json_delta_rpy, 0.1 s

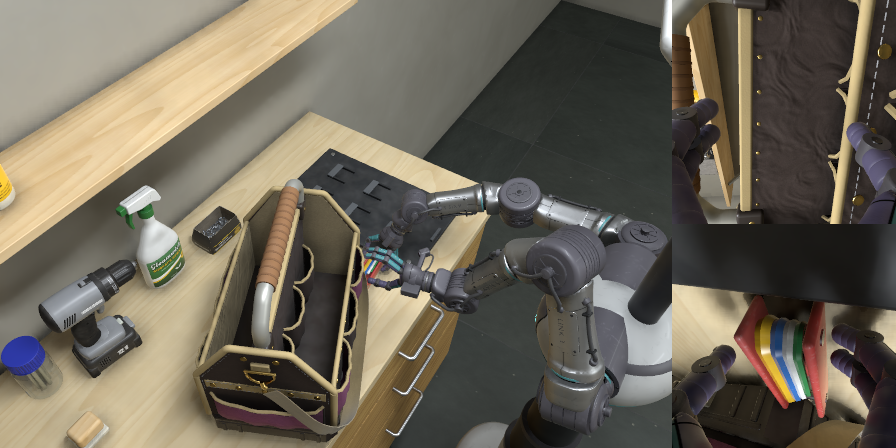R 506 -43 23, 29 42 -86, -95 2 -31, 49, tips 0 -31 96, 8 29 97, -8 29 97. L 413 147 259, 97 20 -11, -11 -2 -99, 66, tips 0 39 96, 8 -38 97, -8 -38 97. Camera 100 733 1104, 37 -56 -74, -83 -56 1

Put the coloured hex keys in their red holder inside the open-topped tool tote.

{"right": {"position": {"x": -0.6, "y": -0.7, "z": -0.7}, "grip": 0.47, "thumb": {"thumb_x": 0.0, "thumb_y": -14.0, "thumb_z": 2.0}, "index": {"index_x": 0.0, "index_y": 13.3, "index_z": 1.8}, "middle": {"middle_x": 0.0, "middle_y": 12.4, "middle_z": 1.0}}}
